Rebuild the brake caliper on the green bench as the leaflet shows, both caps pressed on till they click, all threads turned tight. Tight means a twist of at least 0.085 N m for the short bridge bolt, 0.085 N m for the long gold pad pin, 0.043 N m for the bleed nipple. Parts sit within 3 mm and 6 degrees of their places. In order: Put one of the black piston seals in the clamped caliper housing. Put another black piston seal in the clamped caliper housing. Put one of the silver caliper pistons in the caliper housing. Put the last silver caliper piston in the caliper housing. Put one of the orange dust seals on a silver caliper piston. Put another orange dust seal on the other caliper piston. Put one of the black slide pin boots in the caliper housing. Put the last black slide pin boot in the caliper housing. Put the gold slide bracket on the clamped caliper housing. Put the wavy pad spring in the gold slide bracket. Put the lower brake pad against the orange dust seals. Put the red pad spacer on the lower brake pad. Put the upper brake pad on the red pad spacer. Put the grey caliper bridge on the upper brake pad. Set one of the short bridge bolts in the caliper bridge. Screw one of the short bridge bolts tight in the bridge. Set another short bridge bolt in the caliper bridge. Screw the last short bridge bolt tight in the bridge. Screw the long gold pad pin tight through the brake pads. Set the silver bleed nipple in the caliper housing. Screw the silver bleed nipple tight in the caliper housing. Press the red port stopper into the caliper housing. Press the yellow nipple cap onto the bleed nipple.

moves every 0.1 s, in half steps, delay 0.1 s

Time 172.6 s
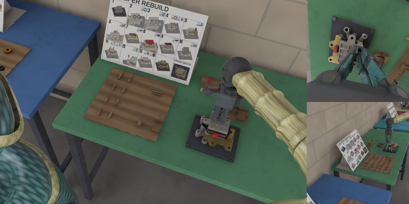C552 R574718409500600500534500594012e599635294

R497500503
hold
hold
hold
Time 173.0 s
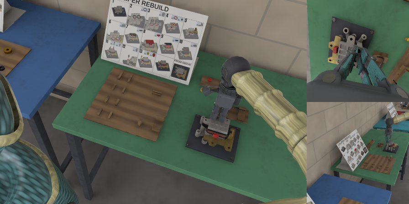C552 R574718409500600500534500594012e599635294

R497498501500500500487
hold
hold
hold
R500498500500512500500
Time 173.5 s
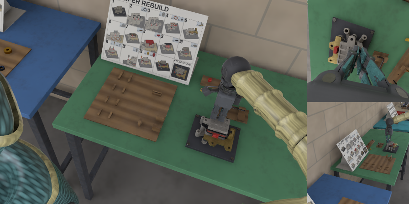C552 R573718409500600500534500594008e599635294

R499498497501540498500
R497500495503564499500
R496500494502574501500
R495500496500564500500
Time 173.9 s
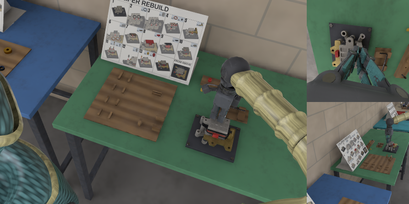C552 R573718408500600501562499578008e599633293

R496500499498536499500
hold
R499500502500504500500
hold
